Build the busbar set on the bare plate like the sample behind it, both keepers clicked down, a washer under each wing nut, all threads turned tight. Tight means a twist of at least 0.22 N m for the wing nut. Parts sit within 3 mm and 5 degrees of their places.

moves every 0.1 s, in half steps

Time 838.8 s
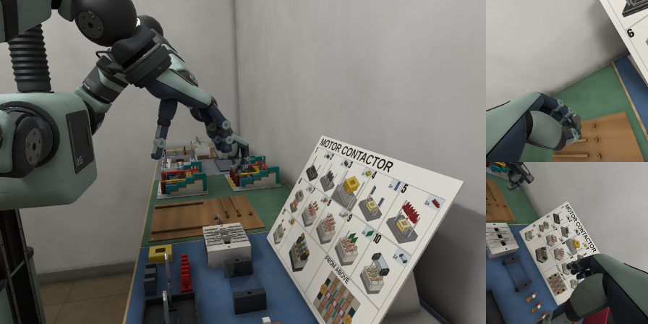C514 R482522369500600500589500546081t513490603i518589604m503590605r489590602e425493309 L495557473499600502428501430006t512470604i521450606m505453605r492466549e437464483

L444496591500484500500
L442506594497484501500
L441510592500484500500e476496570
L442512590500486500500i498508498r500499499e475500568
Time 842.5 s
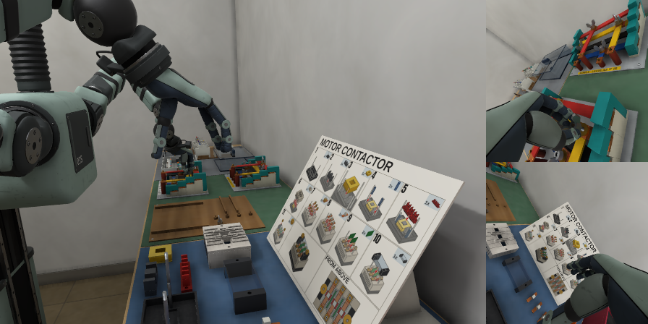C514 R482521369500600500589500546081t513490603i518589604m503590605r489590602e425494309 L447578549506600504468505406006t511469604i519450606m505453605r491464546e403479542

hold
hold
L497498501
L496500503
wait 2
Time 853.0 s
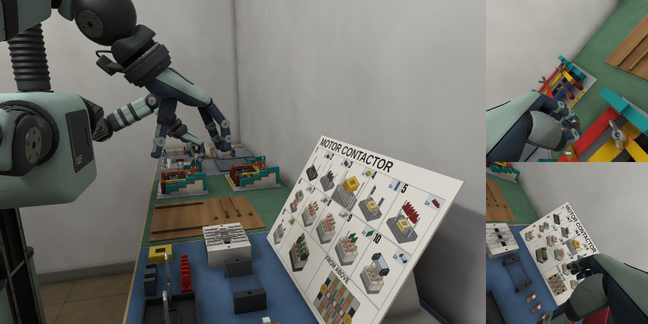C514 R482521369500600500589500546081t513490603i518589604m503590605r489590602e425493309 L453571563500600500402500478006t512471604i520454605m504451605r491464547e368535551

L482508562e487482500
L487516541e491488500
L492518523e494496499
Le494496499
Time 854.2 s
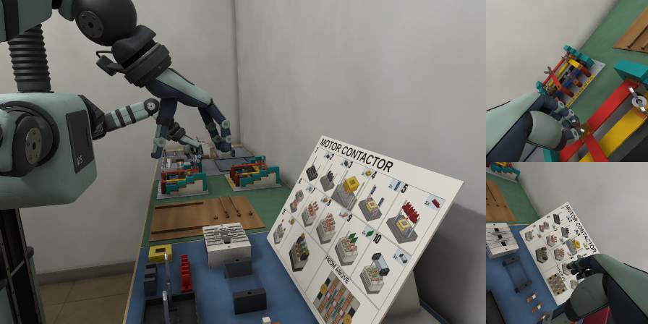C514 R482521369500600500589500546081t513490603i518589604m503590605r489590602e425494309 L451575572502600501402503479006t512471604i520454605m504451605r491464547e364534550

hold
hold
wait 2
L497498496
hold
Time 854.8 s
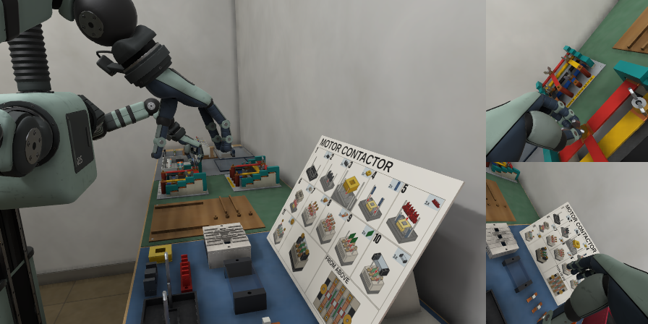C514 R482521369500600500589500546081t513490603i518589604m503590605r489590602e425494309 L451575572502600501402503479006t512471604i520454605m504451605r491464547e364534550

hold
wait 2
L498500499501500498500
L498502499
L498506499
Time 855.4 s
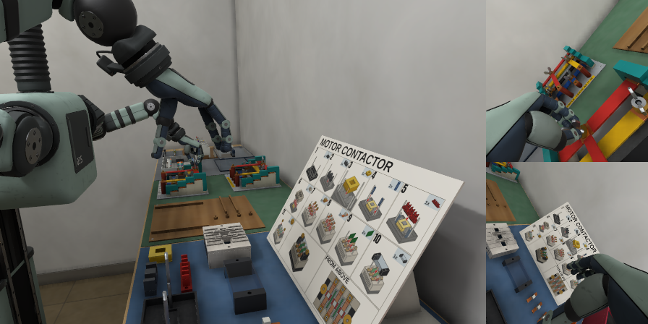C514 R482521369500600500589500546081t513490603i518589604m503590605r489590602e425494309 L451575572503600502402503480006t512471604i520454605m504451605r491464547e363534549

L498508499
L498508499
L498508499
L496508498
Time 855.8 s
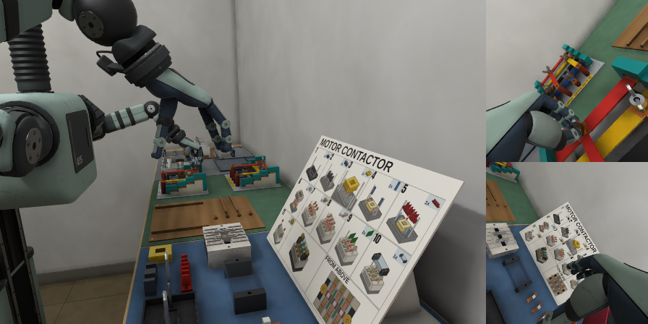C514 R482521369500600500589500546081t513490603i518589604m503590605r489590602e425494309 L451577572503600502402503480006t512471604i520454605m504451605r491464547e363535549

hold
hold
L498498499
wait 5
Lt501492498i499505498m500504498
Lt500499500i500501500m500501500
Lt500501500i500499500m500499500
hold
Lt500501500i500499500m500499500
Li500499500m500499500
Lt500504500i500496500m500496500
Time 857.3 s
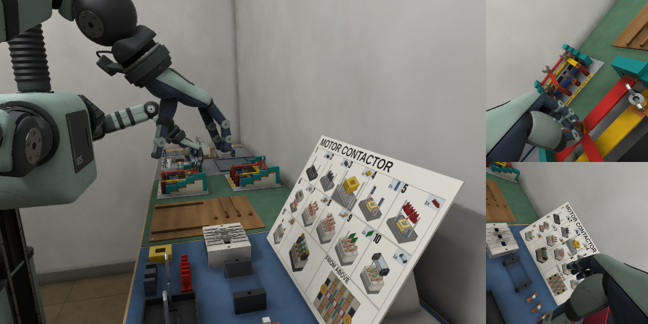C514 R482521369500600500589500546081t513490603i518589604m503590605r489590602e425494309 L451577572503600502402503479010t512473605i521452606m504449605r491464547e363535549

Li500492500m500494500r500501503
Li499494500m501495500r501502505
L499498497m501499500r501502506
L499490497t501500500r500501505
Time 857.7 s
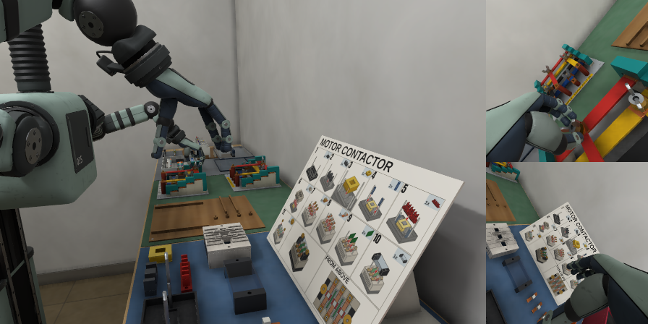C514 R482521369500600500589500546081t513490603i518589604m503590605r489590602e425494309 L451578572503600502402503479019t512476605i520445606m505444605r492466551e363535549

L499470497r500500504
L499454497
L499454497
L498466499
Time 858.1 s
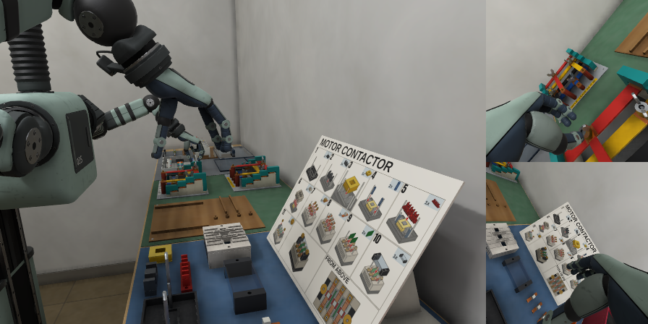C514 R482521369500600500589500546081t513490603i518589604m503590605r489590602e425494309 L451570572503600502402503479019t513476605i520445606m505445605r492466555e364533550

L498482499
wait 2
L498498499
Lt500503501i500497501m500502499
Lt500512502i499487502m499511491
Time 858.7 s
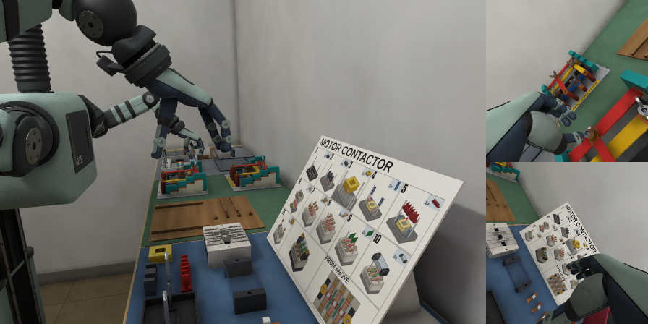C514 R482521369500600500589500546081t513490603i518589604m503590605r489590602e425494309 L451568572503600502402503479019t513476605i520444606m505445605r492466555e365532550

Lt500524501i497475501m499516477
Lt500530498i494471497m500516465
Lt500525497i495478496m501508470
Li495489496m501502480
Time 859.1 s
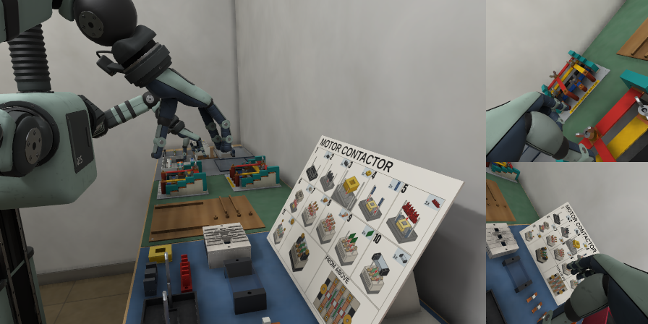C514 R482521369500600500589500546081t513490603i518589604m503590605r489590602e425494309 L451568572503600502402503479052t513504605i515417606m505464572r492466555e365532550

Lm500500491
Lm500500495
hold
Lt500497501i500501500
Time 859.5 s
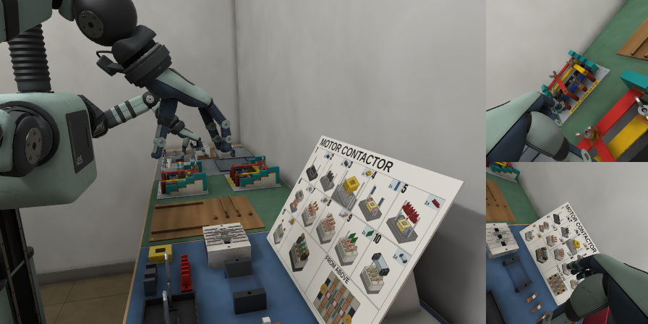C514 R482521369500600500589500546081t513490603i518589604m503590605r489590602e425494309 L451568572503600502402503479059t513511603i513415605m505463563r492466555e365532550

L498504499499500502500t500492501i500504500
L497512501497502505500t500489501i500507500
L496512503497502505500t500488500i500507499
L499506502498500504500t500488500i500506499
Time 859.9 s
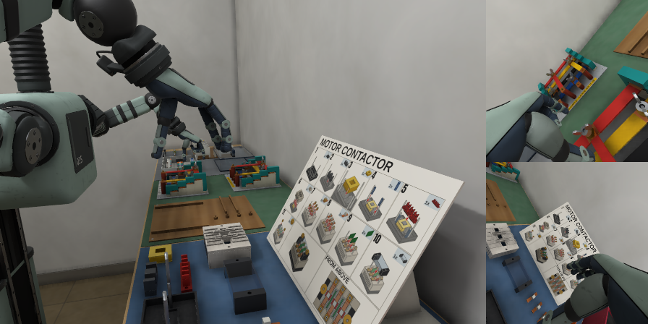C514 R482521369500600500589500546081t513490603i518589604m503590605r489590602e425494309 L450570572500600500402500480042t513498604i513424606m505463562r492466555e366531551

L498500499t500495500i500507499
Lt500495500i500504500
Lt500499500i500501500
Lt500493500i500504500m500500499
L494500495t500499500i500502500m500501500
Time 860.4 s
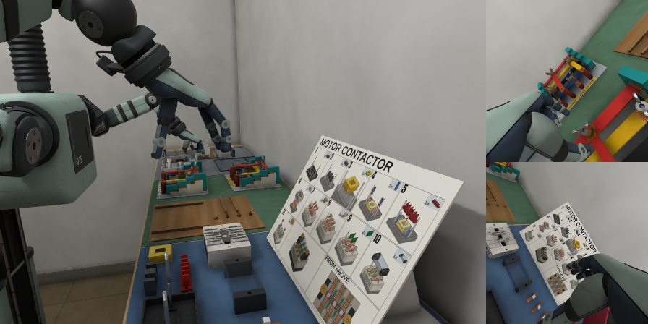C514 R482521369500600500589500546081t513490603i518589604m503590605r489590602e425494309 L450570572499600500402499480034t513492604i513429605m505463562r492466555e366531551

L484504488503502499500t500499500i500503500m500501500
L477510487504502500500t500501500i500499500m500500501
L484518492i500499500e481502493
L489520490
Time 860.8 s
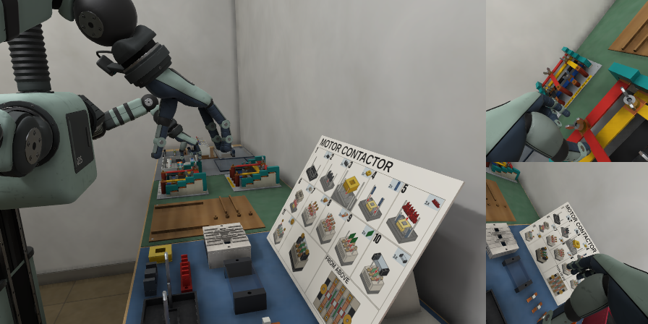C514 R482521369500600500589500546081t513490603i518589604m503590605r489590602e425494309 L447572571500600502402500481032t513491604i513431605m505464562r492466555e362533549

L487512476
L478502472
L463498485e469506485
L455498505e463494485
